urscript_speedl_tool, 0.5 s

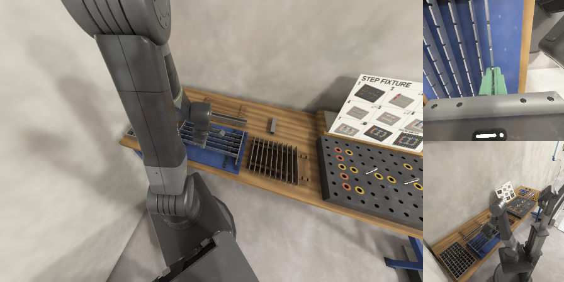R -43 593 399, -3 100 1, -31 0 -95, 2. Base. Head -32 54. Camera 659, 0 81 58, 100 0 0

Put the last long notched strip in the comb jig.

speedl(in_tool([0.001, 0.008, 0.007, 0.00, 0.00, 0.00]), a=5)
rq_move(255)
set_base([0.000, 0.000, 0.000])
set_head([0.00, 0.00])
